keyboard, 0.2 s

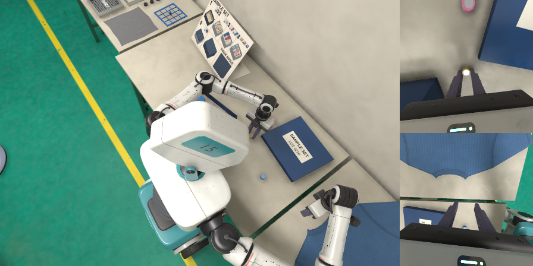R 452 1025 159, 1 100 0, -88 1 -48, 50. L 287 1190 567, -11 99 -11, 73 0 -69, 24. Base. Camera 1214, 1 90 43, 100 -1 0

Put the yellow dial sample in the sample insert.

L> r9 x24
